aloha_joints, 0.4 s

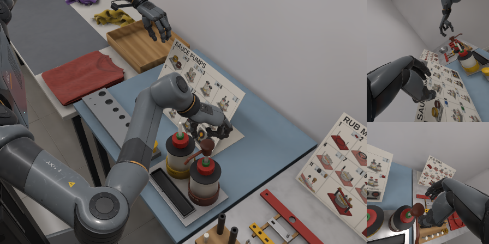R joints 48 64 -57 120 37 -81 82, 588 -186 1196, 0 0 -100, 97 -26 0, 58, tips 16 9 123, 27 83 125, 6 84 125, -13 41 66. L joints 48 84 -56 88 148 -47 -73, 599 313 1201, 18 -33 -93, -46 80 -37, 40, tips 16 -18 124, 26 -75 125, 6 -75 125, -13 -40 67. Torso joints 897. Base. Camera 293 -784 1967, 23 63 -74, 94 -35 0
[0.846, 1.475, -0.970, 1.538, 2.591, -0.828, -1.278, 0.42, 0.016, -0.018, 0.124, 0.026, -0.075, 0.125, 0.006, -0.075, 0.125, -0.013, -0.040, 0.067, 0.835, 1.113, -0.996, 2.090, 0.646, -1.407, 1.425, 0.60, 0.016, 0.009, 0.123, 0.027, 0.083, 0.125, 0.006, 0.084, 0.125, -0.013, 0.041, 0.066, 0.897, 0.000, 0.000, 0.000]

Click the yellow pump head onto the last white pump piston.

[0.845, 1.474, -0.969, 1.536, 2.592, -0.830, -1.281, 0.42, 0.016, -0.018, 0.124, 0.026, -0.075, 0.125, 0.006, -0.075, 0.125, -0.013, -0.040, 0.067, 0.846, 1.071, -1.011, 2.111, 0.624, -1.457, 1.459, 0.60, 0.016, 0.010, 0.123, 0.027, 0.084, 0.125, 0.006, 0.084, 0.125, -0.013, 0.041, 0.066, 0.897, 0.000, 0.000, 0.000]
